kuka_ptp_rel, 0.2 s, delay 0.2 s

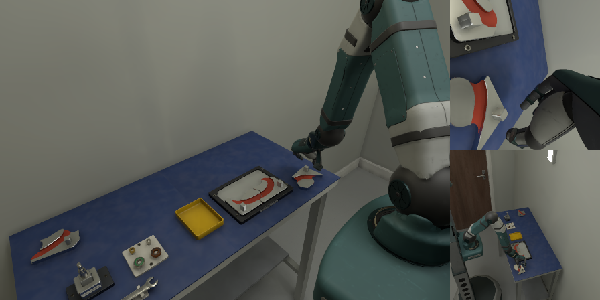R joints 35 33 134 -32 -51, 437 -289 68, -3 -55 -83, 100 5 -7, 22, tips 15 21 124, 16 72 125, 7 44 74. Torso joints 710. Camera 34 472 643, 63 -56 -54, -68 -73 -4

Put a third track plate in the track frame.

PTP_REL {A1 -0.14, A2 0.01, A3 -0.06, A4 0.03, A5 0.29}
GRIP(21.2)
